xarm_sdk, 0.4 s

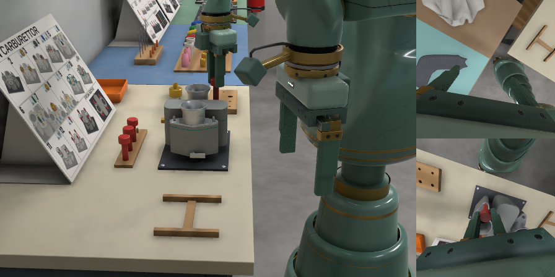R 310 -151 151, 0 0 -100, -24 97 0, 23. L 335 430 222, 0 0 -100, 0 -100 0, 110. Base. Camera 590 1008 529, -20 -89 -40, -98 22 -1
right.set_servo_cartesian([309.9, -150.9, 151.0, -180.0, -0.2, -165.8])
right.set_gripper_position(180)
left.set_servo_cartesian([334.9, 430.2, 221.8, 180.0, 0.0, 0.0])
left.set_gripper_position(850)
base.move(0.0, 0.0, 0.0)

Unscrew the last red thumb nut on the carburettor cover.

right.set_servo_cartesian([310.2, -150.8, 151.5, -180.0, -0.2, -116.6])
right.set_gripper_position(131)
left.set_servo_cartesian([335.3, 430.4, 221.7, 180.0, 0.0, 0.0])
